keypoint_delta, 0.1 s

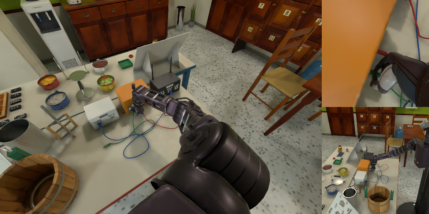R -175 654 498, -76 65 -4, 62 74 27, 1, tips 12 29 90, 16 47 92, 5 38 52, -8 36 47, -18 35 43. Base. Head -52 51. Camera 687, 0 78 63, 100 0 0

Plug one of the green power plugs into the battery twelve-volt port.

R496499506502503502497497500t505519489i504482487m500500500r500500500l500500500 E500500
